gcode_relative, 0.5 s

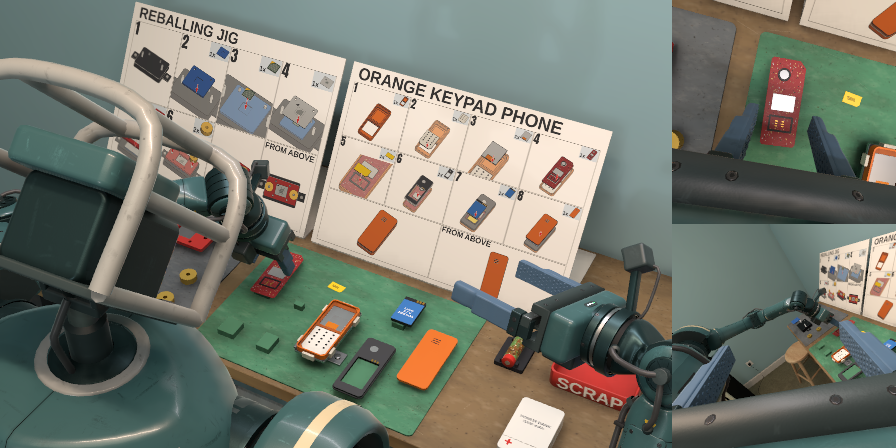R 364 -255 359, 24 97 -7, 90 -25 -35, 110. L 570 178 54, 41 0 -91, 1 -100 0, 53. Camera -431 -522 1105, 67 39 -63, 49 -87 -1

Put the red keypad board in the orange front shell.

T1 G91 G1 X0.0 Y-0.1 Z0.0
T2 G91 G1 X0.3 Y-0.3 Z-26.5 A-0.1 B0.0 C3.1 S53.1
